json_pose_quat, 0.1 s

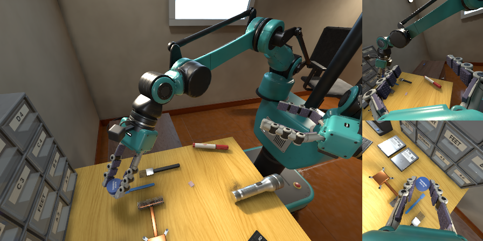R 845 188 847, 51 37 -78, 58 -81 0, 36. L 444 184 990, 51 -86 -10, -86 -50 -7, 116. Camera 768 431 1228, -25 -73 -64, -96 29 4
{"right": {"position": [0.845, 0.188, 0.847], "rotation": [0.104, -0.897, -0.289, -0.318], "gripper": 0.036}, "left": {"position": [0.444, 0.184, 0.990], "rotation": [0.310, 0.632, -0.390, 0.594], "gripper": 0.116}}

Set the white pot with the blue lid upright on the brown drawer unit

{"right": {"position": [0.844, 0.181, 0.848], "rotation": [0.104, -0.897, -0.289, -0.319], "gripper": 0.025}, "left": {"rotation": [0.309, 0.632, -0.391, 0.594]}}
